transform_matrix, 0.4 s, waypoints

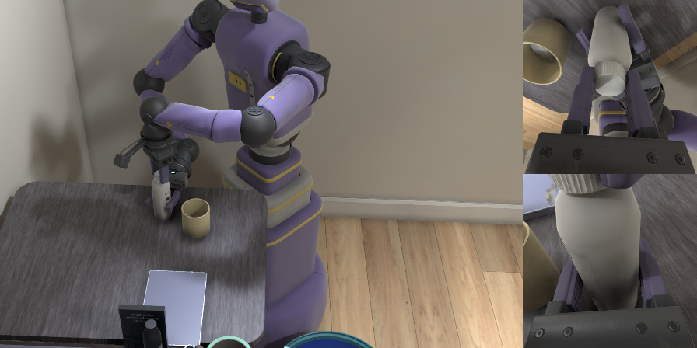R 411 47 47, 86 49 -12, 50 -87 0, 42. L 400 40 130, 0 1 -100, -11 -99 -1, 26. Camera 1087 1039 1211, -53 -52 -67, -72 69 3
right matrix: 0.107 0.496 0.862 0.411 0.061 -0.868 0.492 0.047 0.992 0.000 -0.123 0.047; gripper: 0.042
left matrix: 0.994 -0.109 -0.001 0.400 -0.109 -0.994 0.005 0.040 -0.001 -0.005 -1.000 0.130; gripper: 0.026

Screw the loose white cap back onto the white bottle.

right matrix: 0.103 0.510 0.854 0.410 0.061 -0.860 0.507 0.047 0.993 0.000 -0.120 0.047; gripper: 0.030
left matrix: 0.693 -0.721 0.000 0.400 -0.721 -0.693 0.004 0.039 -0.002 -0.003 -1.000 0.127; gripper: 0.000
